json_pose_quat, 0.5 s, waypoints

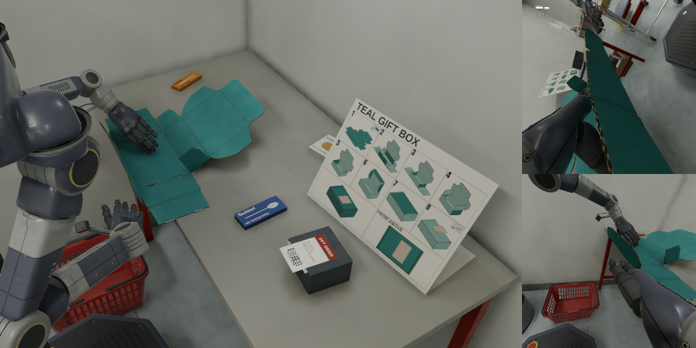R 178 6 796, -24 41 -88, 64 75 18, 28, tips 56 104 74, 27 143 96, 5 150 106, -17 145 97, -40 123 85. L 439 326 798, 50 -7 -86, 8 100 -4, 96, tips 13 37 105, 21 -129 107, 4 -131 108, -12 -131 104, -30 -124 85. Base. Camera -60 -914 1774, 47 59 -66, 78 -62 0
{"right": {"position": [0.178, 0.006, 0.796], "rotation": [0.185, -0.316, -0.917, -0.161], "gripper": 0.028, "thumb": [0.056, 0.104, 0.074], "index": [0.027, 0.143, 0.096], "middle": [0.005, 0.150, 0.106], "ring": [-0.017, 0.145, 0.097], "little": [-0.040, 0.123, 0.085]}, "left": {"position": [0.439, 0.326, 0.798], "rotation": [0.259, 0.032, 0.965, -0.029], "gripper": 0.096, "thumb": [0.013, 0.037, 0.105], "index": [0.021, -0.129, 0.107], "middle": [0.004, -0.131, 0.108], "ring": [-0.012, -0.131, 0.104], "little": [-0.030, -0.124, 0.085]}, "base": [0.000, 0.000, 0.000]}

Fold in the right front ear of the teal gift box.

{"right": {"position": [0.182, 0.015, 0.795], "rotation": [0.187, -0.317, -0.916, -0.161], "thumb": [0.056, 0.104, 0.075], "index": [0.027, 0.144, 0.097], "middle": [0.005, 0.153, 0.102], "ring": [-0.018, 0.145, 0.097]}, "left": {"position": [0.439, 0.329, 0.786], "rotation": [0.258, 0.029, 0.966, -0.021], "thumb": [0.023, 0.032, 0.108], "index": [0.026, -0.113, 0.116], "little": [-0.030, -0.125, 0.084]}}
